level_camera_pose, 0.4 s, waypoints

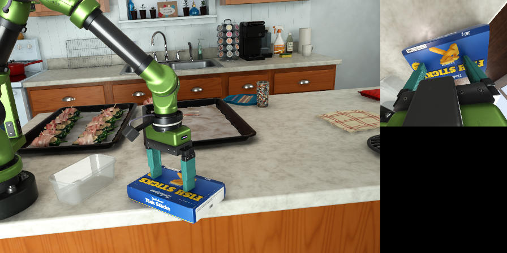R -62 347 677, 0 100 0, 74 0 -67, 94. Camera 1335, -2 32 95, 100 6 0
R485587419500600500574500433094

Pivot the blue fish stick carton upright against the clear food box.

R484580417496599515570514430062
